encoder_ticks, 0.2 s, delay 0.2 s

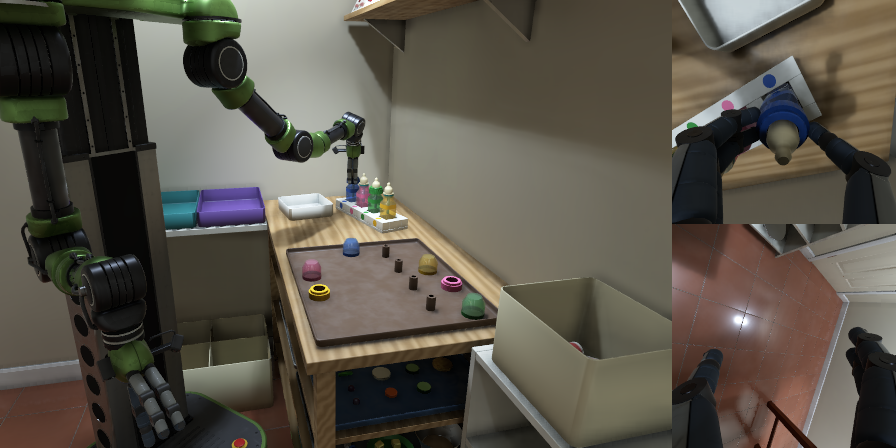R joints 14 -11 117 0 -103 0, 471 -320 830, 66 -17 -73, 71 -18 68, 126, tips 0 -75 146, 12 74 147, -12 74 147. L joints 87 44 58 -19 -67 -150, 83 915 929, 0 -1 -100, -43 90 -1, 46, tips 0 32 145, 12 -32 147, -12 -31 147. Torso joints 618. Base. Camera 994 -642 1350, -51 80 -32, 84 54 0
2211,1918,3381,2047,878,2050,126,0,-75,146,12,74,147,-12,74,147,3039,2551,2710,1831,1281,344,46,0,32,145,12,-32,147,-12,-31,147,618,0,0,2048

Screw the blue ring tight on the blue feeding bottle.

2211,1918,3381,2047,878,2050,126,0,-75,146,12,74,147,-12,74,147,3059,2534,2741,1962,1317,136,31,0,22,144,12,-22,145,-12,-22,145,618,0,0,2048
